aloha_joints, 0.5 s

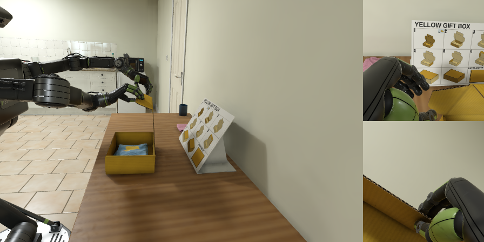R joints 92 16 -109 100 -17 -88 109, 617 8 305, 92 2 -39, 39 1 92, 0, tips 15 40 123, 21 54 125, 4 53 127, -12 53 122, -27 53 109. L joints 105 54 -102 79 107 -39 45, 643 248 299, 13 -66 -74, -98 -19 0, 32, tips 15 -23 124, 21 -70 125, 4 -70 125, -13 -70 122, -27 -73 109. Torso joints 380. Base. Camera 593 -999 511, 21 93 -29, 98 -20 5
[1.827, 0.943, -1.781, 1.370, 1.871, -0.674, 0.786, 0.33, 0.015, -0.023, 0.124, 0.021, -0.070, 0.125, 0.004, -0.070, 0.125, -0.013, -0.070, 0.122, -0.027, -0.073, 0.109, 1.601, 0.275, -1.903, 1.752, -0.298, -1.544, 1.911, 0.00, 0.015, 0.040, 0.123, 0.021, 0.054, 0.125, 0.004, 0.053, 0.127, -0.012, 0.053, 0.122, -0.027, 0.053, 0.109, 0.380, 0.000, 0.000, 0.000]

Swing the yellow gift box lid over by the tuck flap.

[1.838, 0.943, -1.794, 1.374, 1.875, -0.671, 0.788, 0.33, 0.015, -0.024, 0.125, 0.021, -0.071, 0.125, 0.004, -0.070, 0.125, -0.012, -0.070, 0.122, -0.027, -0.073, 0.109, 1.467, 0.215, -2.010, 1.602, -0.610, -1.659, 2.041, 0.00, 0.016, 0.052, 0.119, 0.020, 0.048, 0.122, 0.005, 0.046, 0.123, -0.013, 0.050, 0.121, -0.028, 0.052, 0.109, 0.378, 0.000, 0.000, 0.000]
